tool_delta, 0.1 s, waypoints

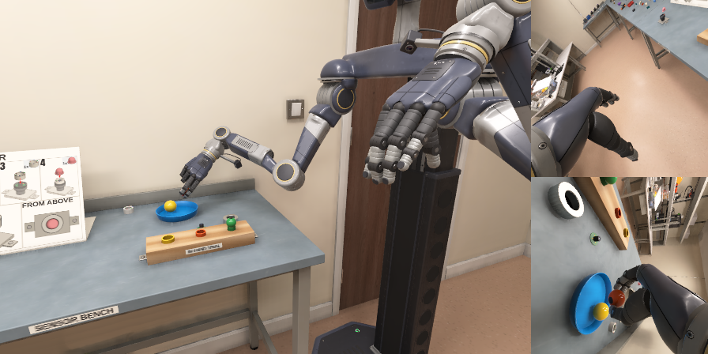R -286 347 1000, -64 77 5, -6 1 -100, 30, tips 15 24 124, 24 69 125, 7 69 125, -10 43 56, -22 42 51. L 189 105 395, 0 100 0, 90 0 43, 96, tips 15 12 123, 21 -106 124, 4 -106 125, -13 -107 122, -28 -104 102. Base. Camera 439, -1 29 96, 100 2 0

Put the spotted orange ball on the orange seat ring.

R510542482505520518486t501509498i500495499m500495499r500500500l500500500 L499500500500500500500 B499500500
